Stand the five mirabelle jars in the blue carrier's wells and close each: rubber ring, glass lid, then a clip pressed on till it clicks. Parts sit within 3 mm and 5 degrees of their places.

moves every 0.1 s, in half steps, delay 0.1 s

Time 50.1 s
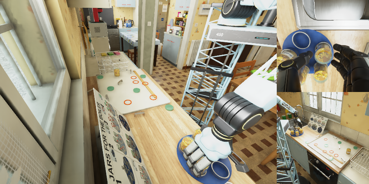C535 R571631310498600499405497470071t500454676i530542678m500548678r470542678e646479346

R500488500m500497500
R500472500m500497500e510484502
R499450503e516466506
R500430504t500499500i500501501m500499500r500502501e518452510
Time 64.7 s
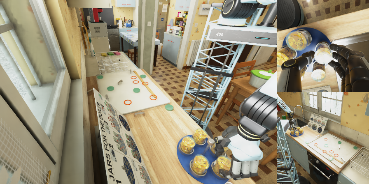C535 R593630308501600497508497400053t500463676i530530677m500539679r470529677e647466349

Rt500502500m500497500
R501502502t500499500m500501500
Ri500501500r500501500
Rt500499500i500502500m500501500r500502500
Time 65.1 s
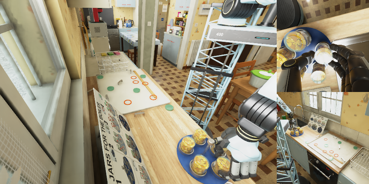C535 R593631308501600497508497400055t500463676i530530677m500540679r470529677e647467348

R500500500t500499500
Rt500497500i500504500m500503500r500504500
Rt500492500i500509501m500506500r500509501
Rt500490500i500512501m500508500r500513501
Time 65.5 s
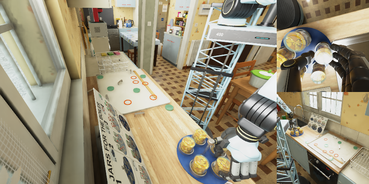C535 R593632308501600497508497400059t500460676i530533677m500542679r470533677e647467348

Rt500493500i500510501m500505500
Rm500501499
R498496501i500503500m500498499
R498480501m500497499
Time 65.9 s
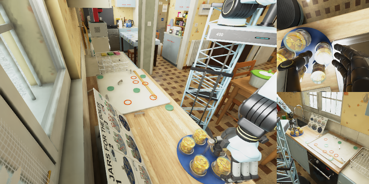C535 R593632308501600497508497400072t500453676i530543678m500548679r470544678e647467348

R499460503
R499436507r500501500e519456513
R495428518e519446518
R486438537e501442522
